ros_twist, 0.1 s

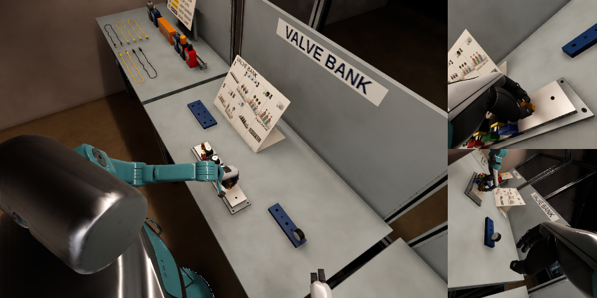R 481 -261 172, 50 19 -85, 45 78 44, 30, tips 15 24 125, 24 69 125, 6 69 125. L 459 208 60, 0 -1 -100, -97 -24 0, 9, tips 14 -35 125, 24 -58 125, 6 -59 125. Base. Camera 182 -229 977, 30 53 -79, 87 -49 0

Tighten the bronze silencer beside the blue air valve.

right_twist: {linear: {x: 0.000, y: 0.000, z: 0.000}, angular: {x: 0.00, y: 0.00, z: 0.00}}
right_gripper: {position: 0.030}
right_thumb: {thumb_x: 0.000, thumb_y: 0.000, thumb_z: 0.000}
right_index: {index_x: 0.000, index_y: 0.000, index_z: 0.000}
right_middle: {middle_x: 0.000, middle_y: 0.000, middle_z: 0.000}
left_twist: {linear: {x: 0.000, y: -0.005, z: 0.003}, angular: {x: 0.06, y: 0.05, z: -1.93}}
left_gripper: {position: 0.000}
left_thumb: {thumb_x: 0.002, thumb_y: 0.016, thumb_z: 0.007}
left_index: {index_x: 0.000, index_y: 0.000, index_z: 0.000}
left_middle: {middle_x: 0.000, middle_y: 0.000, middle_z: 0.000}
cmd_vel: {linear: {x: 0.000, y: 0.000}, angular: {z: 0.00}}
